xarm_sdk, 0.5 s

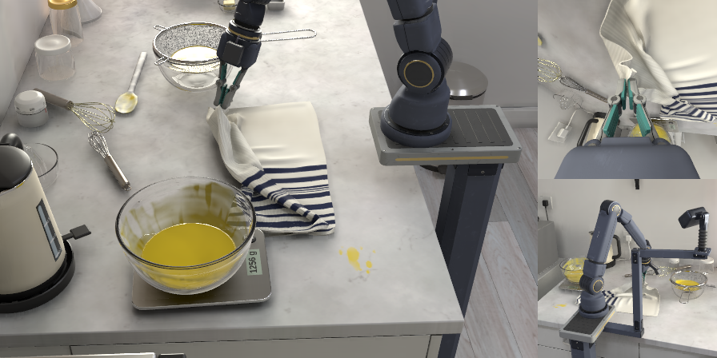R 474 -110 93, 31 18 -93, -91 35 -23, 3. Camera 441 1156 879, -4 -79 -62, -100 4 0
arm.set_servo_cartesian([473.5, -110.2, 93.3, -166.2, 15.7, -107.5])
arm.set_gripper_position(28)

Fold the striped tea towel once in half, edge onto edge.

arm.set_servo_cartesian([425.1, -125.2, 141.3, -154.7, 16.0, -95.2])
arm.set_gripper_position(1)
